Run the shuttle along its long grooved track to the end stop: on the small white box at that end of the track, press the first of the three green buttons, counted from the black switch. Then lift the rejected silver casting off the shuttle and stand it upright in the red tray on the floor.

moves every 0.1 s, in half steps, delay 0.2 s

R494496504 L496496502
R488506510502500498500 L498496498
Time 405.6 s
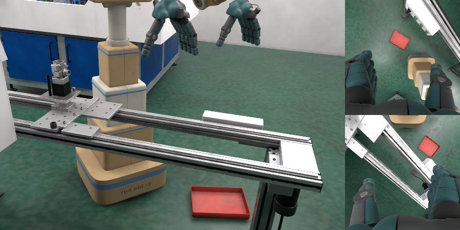C526 R496578539500600500586500551156t500404681i543593684m514593684r486593684l457593684e433521594 L574584616499600500414500448156t500597680i543407683m514407683r486407683l457407683e538545686

R475520521504498494500 L502498496498502500500
R455542535508496488500 L506498490494504498500
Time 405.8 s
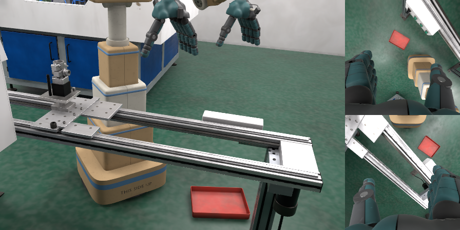C526 R495578539500600501586499551156t500404681i543593684m514593684r486593684l457593684e433521594 L574584616499600500414500448156t500597680i543407683m514407683r486407683l457407683e538545686

R438560548513494482500 L510500486492504498500
R426566556513494480500 L512500484494506498500
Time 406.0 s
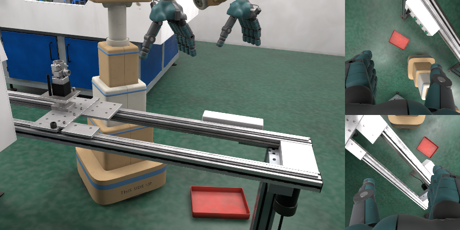C526 R492582542504600503585494552156t500404681i543593684m514593684r486593684l457593684e428531597 L575585615500600499414499450156t500597680i543407683m514407683r486407683l457407683e538545686

R426566562511494478500 L515500482494506496500
R428562568511494478500 L517500483492506496500
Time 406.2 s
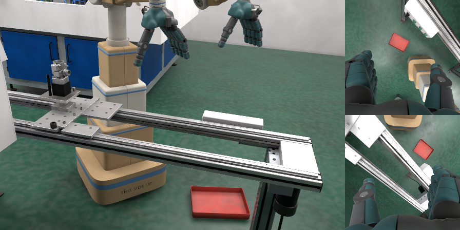C526 R484590548512599508583486553156t500404681i543593684m514593684r486593684l457593684e419543601 L577585613500600497413498452156t500597680i543407683m514407683r486407683l457407683e539544685

R430558572511494480500 L516502485492506498500
R432552576510494484500 L516502485492506498500
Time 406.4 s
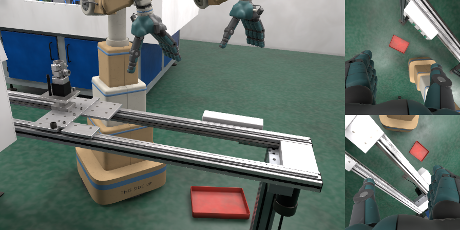C526 R477596555520597511581477555156t500404681i543593684m514593684r486593684l457593684e410554608 L579586611501600494411498454156t500597680i543407683m514407683r486407683l457407683e539544685

R432548578508496486500 L514500484492504496500
R429542580508496486500 L512500484492504496500
